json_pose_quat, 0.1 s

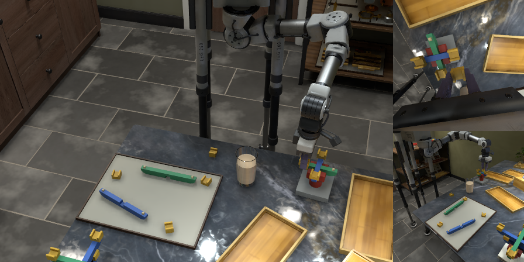R 735 198 172, 0 -1 -100, 94 -34 0, 29. Base. Camera 1881 -45 1358, -73 -6 -68, -5 100 -4
{"arm": {"position": [0.735, 0.198, 0.172], "rotation": [0.003, 0.818, 0.576, -0.001], "gripper": 0.029}, "base": [0.000, 0.000, 0.000]}

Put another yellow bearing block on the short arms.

{"arm": {"position": [0.724, 0.252, 0.174], "rotation": [0.002, 0.817, 0.576, -0.001], "gripper": 0.019}}
